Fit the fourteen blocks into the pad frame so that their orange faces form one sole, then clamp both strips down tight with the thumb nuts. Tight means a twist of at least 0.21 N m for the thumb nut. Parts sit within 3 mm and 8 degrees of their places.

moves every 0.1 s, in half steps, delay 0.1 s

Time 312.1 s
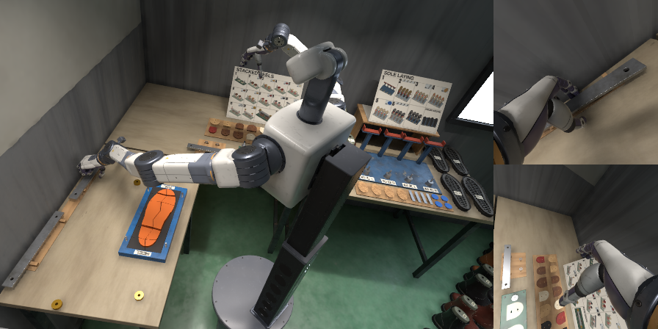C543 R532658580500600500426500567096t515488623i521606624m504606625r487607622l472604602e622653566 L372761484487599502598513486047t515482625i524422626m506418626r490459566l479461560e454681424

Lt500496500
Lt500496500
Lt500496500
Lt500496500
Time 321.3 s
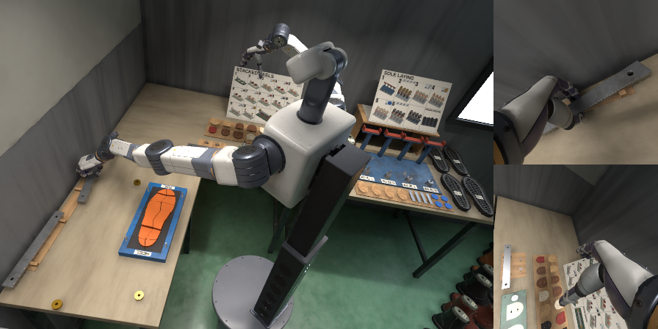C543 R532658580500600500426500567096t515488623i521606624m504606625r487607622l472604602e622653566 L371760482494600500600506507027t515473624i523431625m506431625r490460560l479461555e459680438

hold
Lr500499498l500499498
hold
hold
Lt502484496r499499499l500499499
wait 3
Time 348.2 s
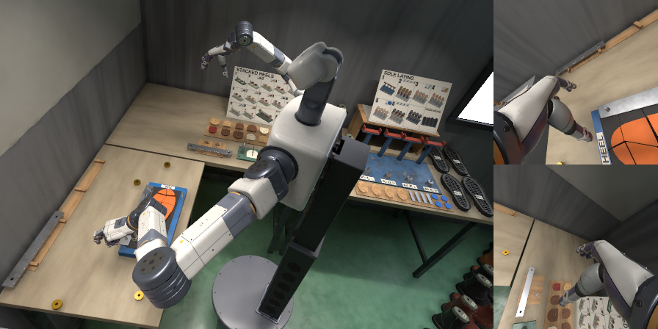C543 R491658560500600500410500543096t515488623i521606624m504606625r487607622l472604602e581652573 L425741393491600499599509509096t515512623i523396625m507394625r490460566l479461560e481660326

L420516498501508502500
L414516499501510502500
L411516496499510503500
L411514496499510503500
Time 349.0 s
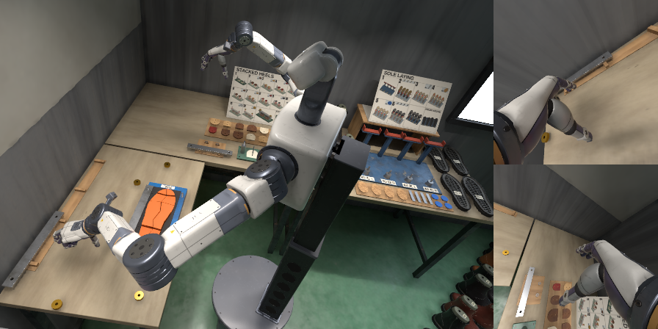C543 R491658560500600500410500543096t515488623i521606624m504606625r487607622l472604602e581652573 L390748392489599501599511496096t515512623i523396625m507394625r490460566l479461560e471665339

L416516498499508503500
L426518500501506502500
L446522500501506502500
L465526502
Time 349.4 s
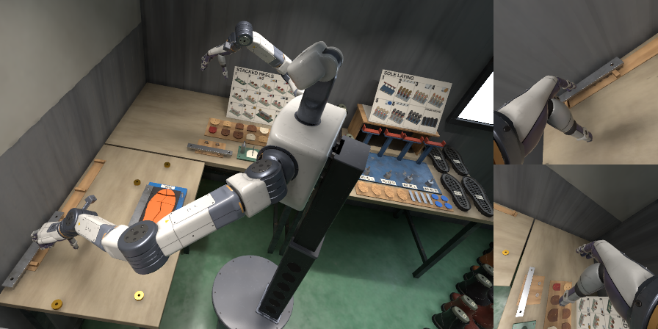C543 R491658560500600500410500543096t515488623i521606624m504606625r487607622l472604602e581652573 L374752392489599502599511490096t515512623i523396625m507394625r490460566l479461560e465668350

L483524502
L494520501
L500512500
hold
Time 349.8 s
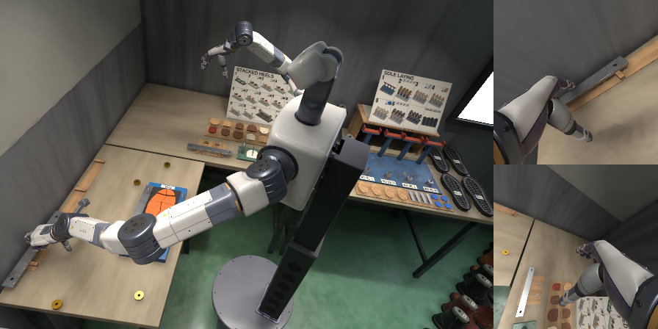C543 R491658560500600500410500543096t515488623i521606624m504606625r487607622l472604602e581652573 L370756392488599502599512489096t515512623i523396625m507394625r490460566l479461560e464671354

hold
hold
hold
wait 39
L499502498498500501500
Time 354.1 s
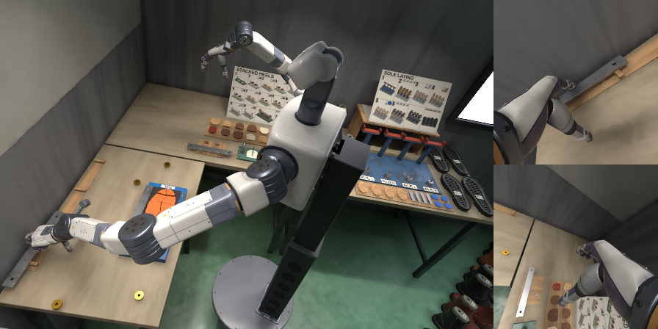C543 R491658560500600500410500543096t515488623i521606624m504606625r487607622l472604602e581652573 L371756392488599502599512489096t515512623i523396625m507394625r490460566l479461560e464671354

L496506497
L496508497496500500500
L497508499
L498506501
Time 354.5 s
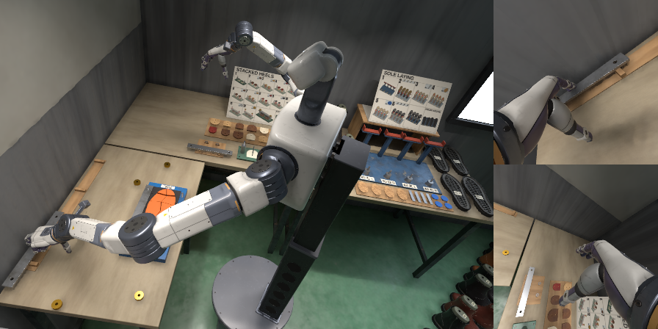C543 R491658560500600500410500543096t515488623i521606624m504606625r487607622l472604602e581652573 L370758391488599499599512489096t515512623i523396625m507394625r490460566l479461560e464672355

L500506500
L500504500
L500504500
L500504500
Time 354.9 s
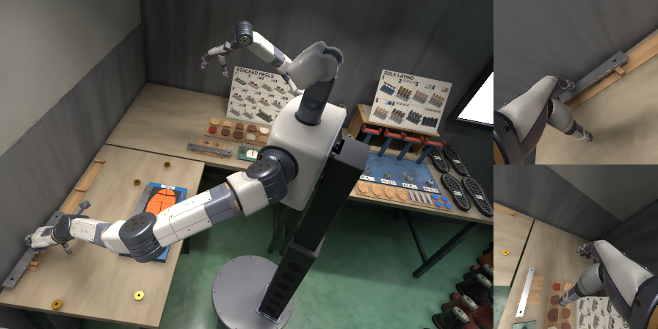C543 R491658560500600500410500543096t515488623i521606624m504606625r487607622l472604602e581652573 L370759391488599499599512489096t515512623i523396625m507394625r490460566l479461560e464673356

L501504502
L501504502
L500506500
L500500500
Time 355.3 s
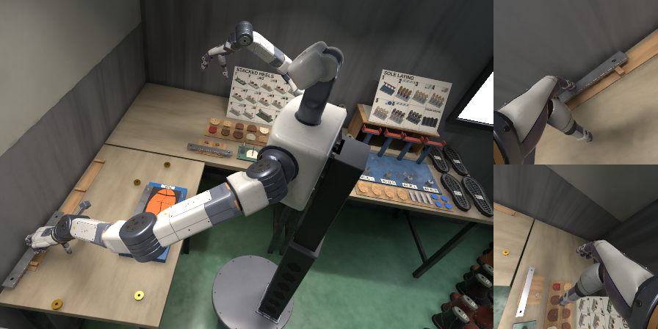C543 R491658560500600500410500543096t515488623i521606624m504606625r487607622l472604602e581652573 L370759392487599499599513489096t515512623i523396625m506393625r490460566l479461560e464673356

hold
hold
hold
hold
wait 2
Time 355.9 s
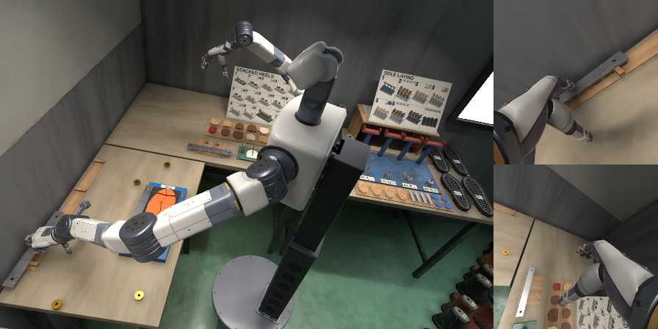C543 R491658560500600500410500543096t515488623i521606624m504606625r487607622l472604602e581652573 L370759392488599499599512489096t515512623i523396625m506393625r490460566l479461560e464673356

hold
Lm500501500
hold
hold
Lm499501501
hold
hold
hold
Lm500501500
hold
hold
L500502500
hold
hold
hold
hold
hold
hold
Lm501500500
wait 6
L500504500
hold
L500506500
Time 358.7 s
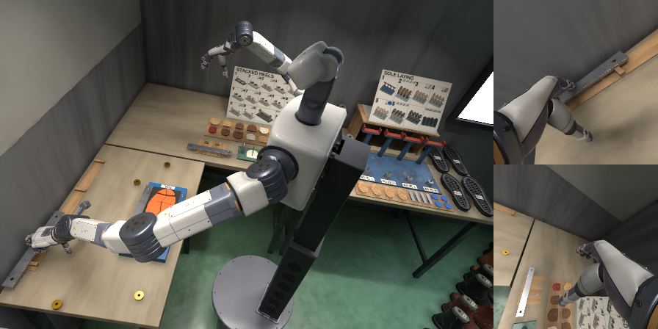C543 R491658560500600500410500543096t515488623i521606624m504606625r487607622l472604602e581652573 L370759392487599499599513489096t515512623i523396625m507394625r490460566l479461560e464673356

hold
L503504501m499501500
L504504500
L506504499
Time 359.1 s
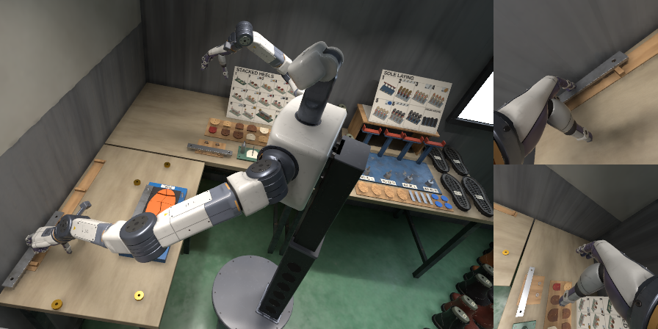C543 R491658560500600500410500543096t515488623i521606624m504606625r487607622l472604602e581652573 L370759392487599499599513489096t515512623i523396625m506393625r490460566l479461560e464673356

L508504498
L511504499
L511506499
L511506499m501503501
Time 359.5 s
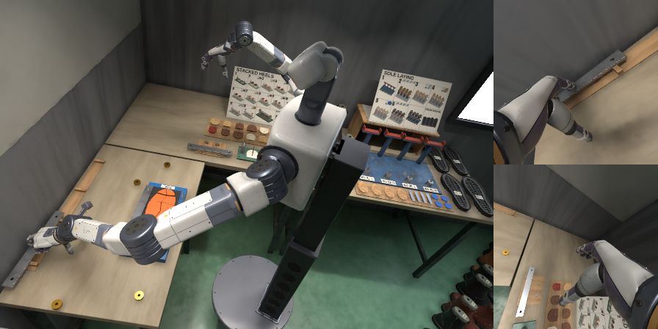C543 R491658560500600500410500543096t515488623i521606624m504606625r487607622l472604602e581652573 L372759392487599499599513489096t515512623i523395625m506391624r490460566l479461560e465673354

L510504497i501498499m501504501
L508504498
L506506499m500506501
Li500497499m500506502
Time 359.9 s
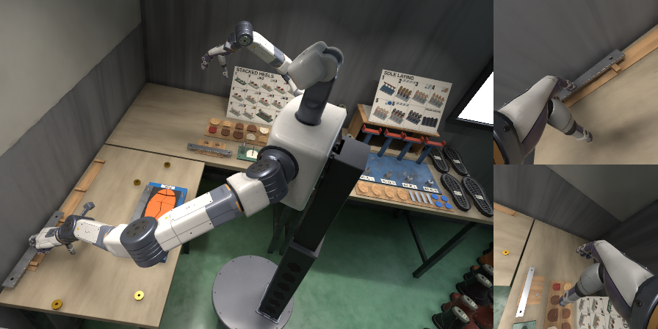C543 R491658560500600500410500543096t515488623i521606624m504606625r487607622l472604602e581652573 L373759391487599499599513489096t515512623i524396625m507392625r490460566l479461560e465673353

hold
Li500497499m500506502
Li500499500
Li500501500m500507501
hold
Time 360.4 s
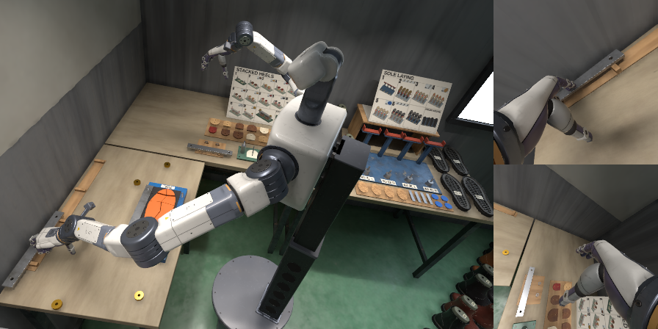C543 R491658560500600500410500543096t515488623i521606624m504606625r487607622l472604602e581652573 L373759391486599499598513489096t515512623i524393624m507392625r490460566l479461560e466673353

Lm500507501
Lm500507501
Lm500508501
hold
hold
hold
hold
hold
Lm499507502
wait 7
Lm500506501
hold
hold
L502506499498500496500
L502502499m500506501
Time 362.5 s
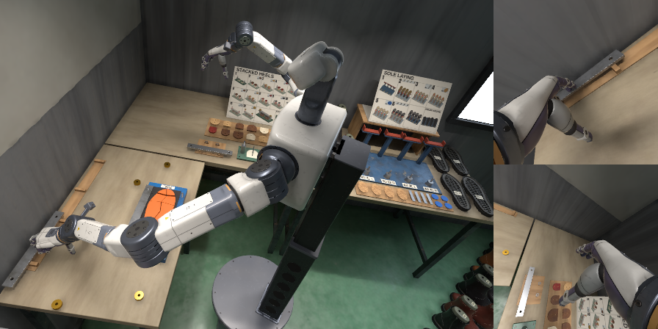C543 R491658560500600500410500543096t515488623i521606624m504606625r487607622l472604602e581652573 L373759391486599499598514489096t515512623i524394624m506394625r490460566l479461560e465673353

L504500500499500494500
L508498498499500489500
L509498500498500487500
L509498500498500487500m500504500
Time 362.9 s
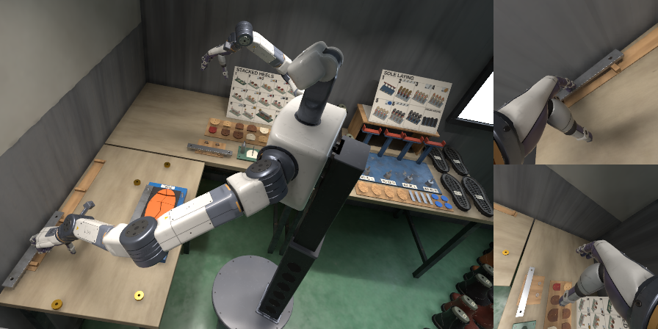C543 R491658560500600500410500543096t515488623i521606624m504606625r487607622l472604602e581652573 L374758391490600499599510489096t515512623i524394624m506396626r490460566l479461560e465671353

L507500501499500489500m500503500
hold
Lm500498500
Lm500496499
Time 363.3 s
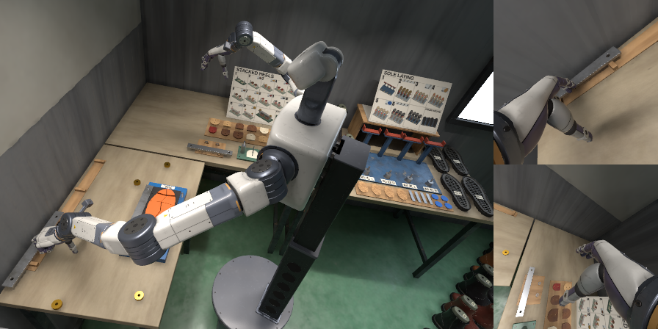C543 R491658560500600500410500543096t515488623i521606624m504606625r487607622l472604602e581652573 L375758391496600498599504489096t515512623i524394624m506398626r490460566l479461560e464670353

hold
Lm500496499
Lm500497500
Lt502491502i498493497m500493499
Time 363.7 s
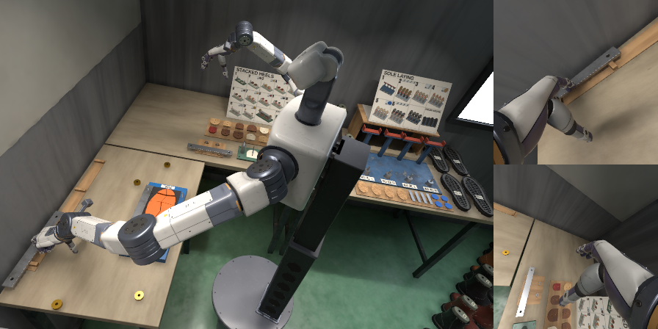C543 R491658560500600500410500543096t515488623i521606624m504606625r487607622l472604602e581652573 L375758391496600498599504489096t515512623i524394624m506395625r490460566l479461560e464670353

Lt503483503i499493497m501493498
Lt503483503i499493497m501493498
Lt502485501i500493497m501493498
Lt502488500i500493497m501493498
